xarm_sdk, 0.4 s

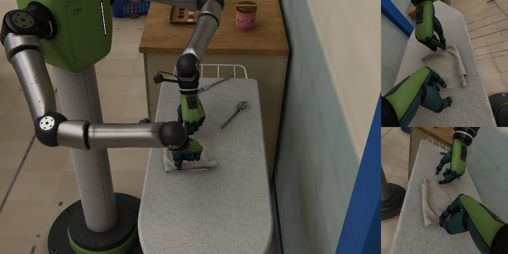R 575 -158 906, -11 -6 -99, -5 100 -6, 0, tips 14 39 124, 19 49 125, 6 44 68, -10 42 60, -22 40 55. L 491 -19 906, -27 3 -96, -78 59 23, 15, tips 15 -26 124, 15 -68 126, 6 -44 75, -10 -40 66, -22 -39 59. Camera 1206 -1059 1924, -43 65 -62, 84 54 -1
right.set_servo_cartesian([575.0, -157.6, 906.3, -176.7, -6.6, -177.6])
right.set_gripper_position(0)
right.move_thumb(13.9, 38.7, 124.0)
right.move_index(18.7, 48.9, 124.9)
right.move_middle(6.5, 43.9, 67.7)
right.move_ring(-9.8, 41.7, 60.1)
right.move_little(-21.5, 40.3, 54.7)
left.set_servo_cartesian([490.9, -19.3, 905.9, 166.4, -7.9, -125.1])
left.set_gripper_position(129)
left.move_thumb(15.2, -26.1, 123.9)
left.move_index(14.8, -68.0, 125.6)
left.move_middle(6.3, -43.5, 74.5)
left.move_ring(-10.2, -40.2, 65.7)
left.move_little(-21.6, -39.1, 59.2)

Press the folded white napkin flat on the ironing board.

right.set_servo_cartesian([575.2, -157.9, 893.4, -176.7, -6.5, -177.6])
right.move_thumb(15.9, 55.6, 118.0)
right.move_index(20.4, 36.9, 119.4)
right.move_middle(6.5, 43.9, 66.5)
right.move_ring(-9.7, 41.4, 59.3)
right.move_little(-20.6, 40.6, 54.8)
left.set_servo_cartesian([491.5, -19.5, 896.4, 166.4, -7.9, -125.1])
left.move_thumb(15.0, -25.7, 124.0)
left.move_index(14.7, -67.9, 125.4)
left.move_middle(6.3, -43.5, 74.6)
left.move_ring(-10.3, -40.6, 65.4)
left.move_little(-21.3, -39.1, 59.2)
